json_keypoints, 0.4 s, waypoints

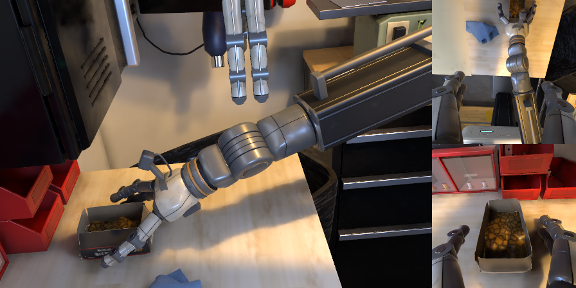R 828 -8 968, 88 3 -48, 3 -100 -1, 120, tips 0 -69 145, 12 68 147, -12 68 146. L 610 34 1240, 1 0 -100, 0 -100 0, 126, tips 0 75 145, 12 -74 147, -12 -74 147. Camera 635 522 1430, 3 -85 -52, -100 2 -10
{"right": {"points": [723.2, -11.6, 1025.8, 826.0, 62.4, 968.6, 830.9, -77.7, 967.9], "thumb": [0.0, -69.1, 145.2], "index": [11.5, 68.3, 147.0], "middle": [-11.5, 68.0, 146.1]}, "left": {"points": [609.3, 33.9, 1360.0, 610.1, -39.3, 1240.1, 610.1, 106.8, 1239.9], "thumb": [0.0, 75.2, 145.4], "index": [11.5, -74.1, 146.5], "middle": [-11.5, -74.1, 146.5]}}

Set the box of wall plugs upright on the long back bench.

{"right": {"points": [706.6, -12.4, 1047.9, 809.4, 61.5, 990.8, 814.3, -78.5, 990.0], "thumb": [0.0, -69.0, 145.0], "index": [11.5, 68.2, 147.0], "middle": [-11.5, 68.2, 146.4]}, "left": {"points": [609.1, 33.9, 1360.0, 610.0, -39.3, 1240.2, 610.1, 106.8, 1239.9]}}
